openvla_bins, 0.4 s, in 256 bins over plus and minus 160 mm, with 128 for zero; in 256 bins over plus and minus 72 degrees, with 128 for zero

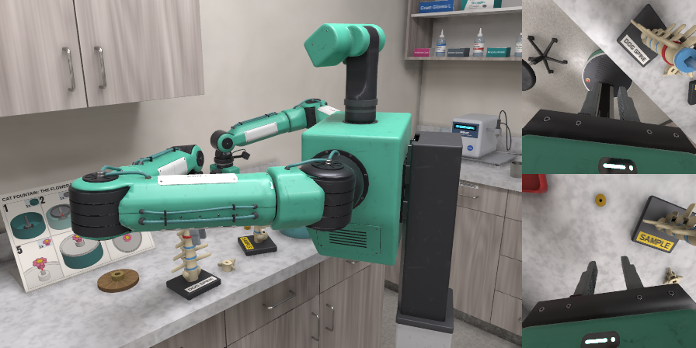R -124 87 1590, 3 96 29, 71 18 -68, 40. L -161 164 1154, 13 96 25, 23 -27 93, 30. Base. Camera 679, -3 -96 -28

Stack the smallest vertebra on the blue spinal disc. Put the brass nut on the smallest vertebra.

159 152 175 127 128 129 92 162 119 159 128 101 131 69 128 128 128
